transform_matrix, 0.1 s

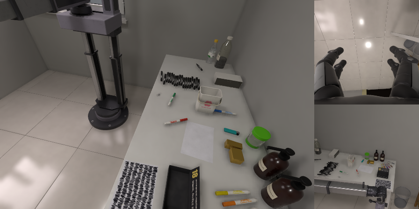R 960 114 223, 0 3 -100, 2 100 3, 110, tips 18 -63 147, 18 63 147, -18 63 147, -18 -63 147. Camera 1107 750 606, -73 -10 -67, -20 98 7
matrix: -1.000 0.018 0.004 0.960 0.018 0.999 0.033 0.114 -0.003 0.033 -0.999 0.223; gripper: 0.110; thumb: 0.018 -0.063 0.147; index: 0.018 0.063 0.147; middle: -0.018 0.063 0.147; ring: -0.018 -0.063 0.147

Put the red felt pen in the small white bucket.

matrix: -0.999 0.052 0.013 0.957 0.053 0.994 0.100 0.155 -0.008 0.100 -0.995 0.224; gripper: 0.096; thumb: 0.018 -0.057 0.147; index: 0.018 0.052 0.147; middle: -0.018 0.052 0.147; ring: -0.018 -0.052 0.147
